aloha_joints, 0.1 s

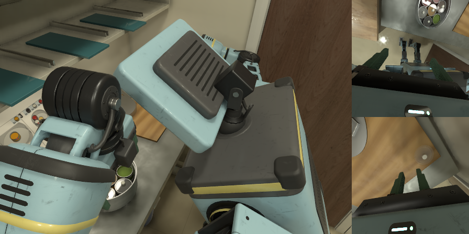R joints 121 87 -83 90 90 -99 37, 422 -596 939, 0 0 -100, -56 -83 0, 32. L joints 144 50 -53 116 -43 115 -93, 308 218 1206, 1 -21 -98, -2 -98 21, 110. Torso joints 365. Base. Camera 129 464 1582, 22 -75 -63, -95 -31 4
[2.506, 0.873, -0.923, 2.018, -0.755, 2.011, -1.629, 1.00, 2.117, 1.520, -1.440, 1.574, 1.576, -1.725, 0.654, 0.29, 0.365, 0.000, 0.000, 0.000]

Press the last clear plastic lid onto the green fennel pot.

[2.506, 0.873, -0.923, 2.018, -0.755, 2.012, -1.629, 1.00, 2.090, 1.530, -1.434, 1.470, 1.555, -1.702, 0.539, 0.29, 0.365, 0.000, 0.000, 0.000]
